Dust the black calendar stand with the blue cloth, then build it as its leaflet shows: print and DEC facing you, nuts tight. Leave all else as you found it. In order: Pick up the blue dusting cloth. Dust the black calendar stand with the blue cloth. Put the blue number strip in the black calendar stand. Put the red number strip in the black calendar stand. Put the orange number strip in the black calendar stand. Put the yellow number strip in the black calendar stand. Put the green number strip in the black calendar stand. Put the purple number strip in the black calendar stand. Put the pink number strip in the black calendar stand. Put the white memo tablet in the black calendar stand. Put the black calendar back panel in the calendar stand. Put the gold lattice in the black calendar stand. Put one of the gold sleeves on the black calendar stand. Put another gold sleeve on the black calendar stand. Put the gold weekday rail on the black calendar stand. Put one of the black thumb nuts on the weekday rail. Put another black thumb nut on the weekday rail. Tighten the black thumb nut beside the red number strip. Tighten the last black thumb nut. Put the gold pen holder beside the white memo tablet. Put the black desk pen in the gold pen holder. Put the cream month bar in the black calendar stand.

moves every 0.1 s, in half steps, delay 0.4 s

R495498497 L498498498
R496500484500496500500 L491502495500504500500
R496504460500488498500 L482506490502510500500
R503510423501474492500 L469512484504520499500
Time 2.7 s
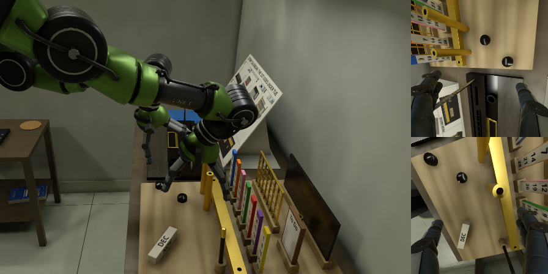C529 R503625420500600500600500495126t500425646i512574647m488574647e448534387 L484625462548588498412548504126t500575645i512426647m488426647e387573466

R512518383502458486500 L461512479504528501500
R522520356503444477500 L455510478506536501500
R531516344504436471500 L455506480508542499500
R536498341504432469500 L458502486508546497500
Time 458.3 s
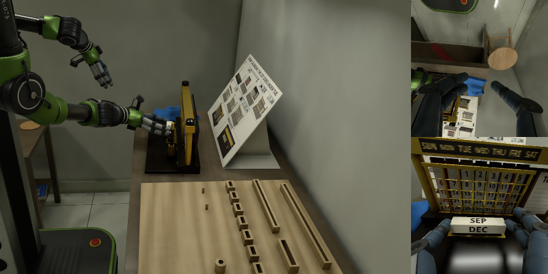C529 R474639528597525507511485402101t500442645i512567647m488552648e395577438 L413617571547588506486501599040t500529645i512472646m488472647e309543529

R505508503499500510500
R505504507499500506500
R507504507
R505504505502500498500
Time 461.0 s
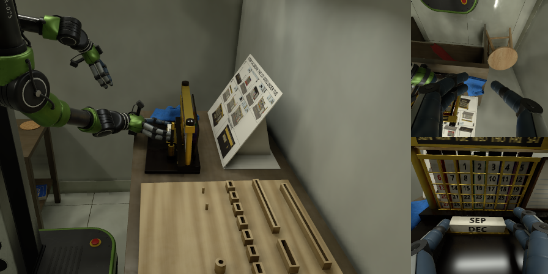C529 R475643528597521510512489401103t500439645i512567647m488553648e396577442 L413617571547588506486501599040t500529645i512472646m488472647e309543529

R437474468499496496500t500496500i500496500
R435462440499490492500i500494500m500504499
R442450403498484486500
R450440376497482478500
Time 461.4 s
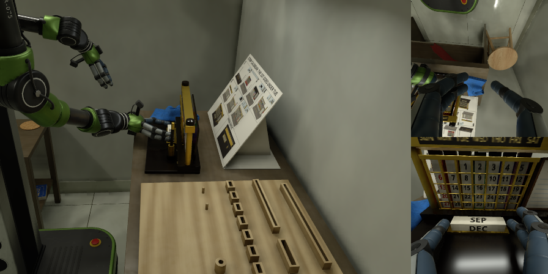C529 R474643528597521510512489401114t500435645i512573646m488559648e396577441 L413617571547588506486501599040t500529645i512472646m488472647e309543529

R452438357494484469500
R449440352492490459500
R443448353492492457500
R440456359495492462500
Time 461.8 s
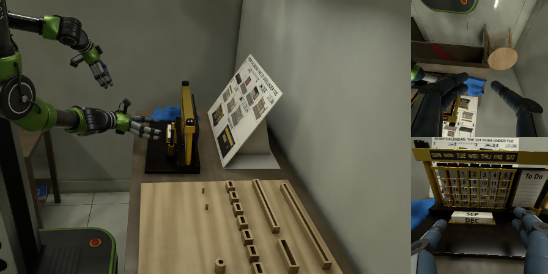C529 R464638521597519513516488402119t500431645i512567647m488567647e392576428 L413617571547588506486501599040t500529645i512472646m488472647e309543529

R445464379498494470500
R454474403499494478500
R471482439
R485490468501498492500
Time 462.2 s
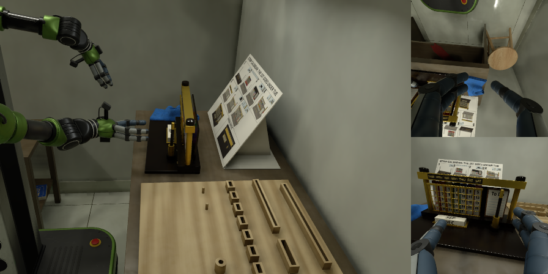C529 R456628498598502520520481404118t500431645i512567646m488567647e385571406 L413617571547588506486501599040t500529645i512472646m488472647e309543529

hold
hold
hold
hold
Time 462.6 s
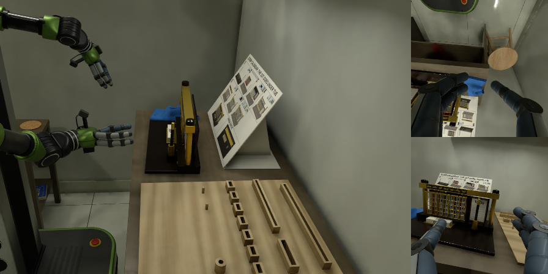C529 R448623482597489524521477405118t500431645i512567646m488567647e384564392 L413617571547588506486500599040t500529645i512472646m488472647e309543529

hold
hold
R502502502
hold
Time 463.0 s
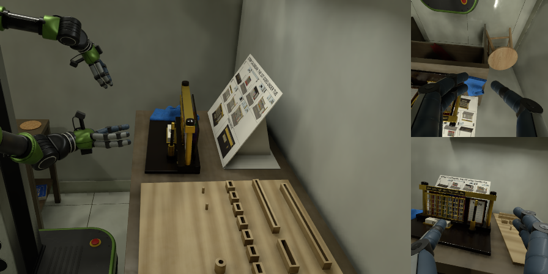C529 R448622480596488524521477405118t500431645i512567646m488567647e385564391 L413617571547588506486501599040t500529645i512472646m488472647e309543529

hold
hold
hold
hold
hold
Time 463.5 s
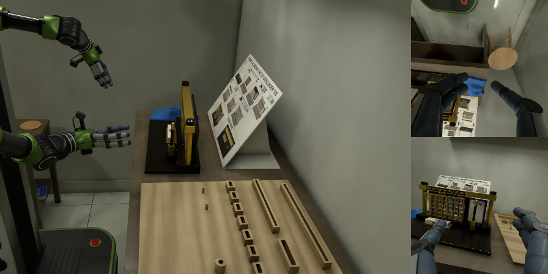C529 R448623480596488524521477405118t500431645i512567646m488567647e384564392 L413617571547588506486500599040t500529645i512472646m488472647e309543529

hold
hold
hold
hold
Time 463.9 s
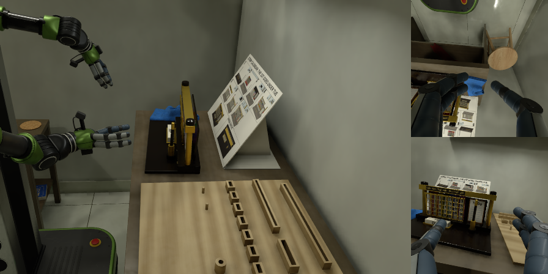C529 R448623480596488524521477405118t500431645i512567646m488567647e384564392 L413617571547588506486500599040t500529645i512472646m488472647e309543529

hold
hold
hold
hold
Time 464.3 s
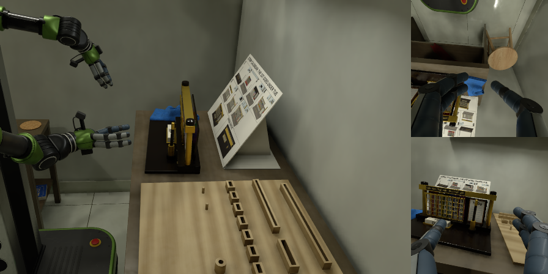C529 R448623480596488524521477405118t500431645i512567646m488567647e384564392 L413617571547588506486500599040t500529645i512472646m488472647e309543529

done
